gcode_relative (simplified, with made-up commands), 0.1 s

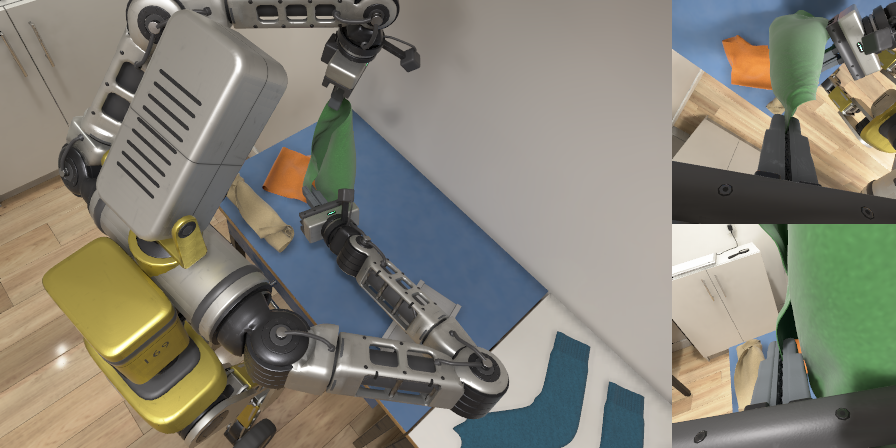R 358 2 982, 34 90 -28, 93 -35 0, 2. L 402 -1 1217, -3 17 -99, -94 -34 -3, 2. Base. Camera -84 -361 1789, 45 28 -85, 67 -73 11

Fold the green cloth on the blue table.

T1 G91 G1 X1.7 Y-5.5 Z1.4 A-1.3 B0.7 C1.3 S0.6
T2 G91 G1 X0.1 Y0.9 Z-2.0 A-2.9 B-0.7 C1.9 S3.0
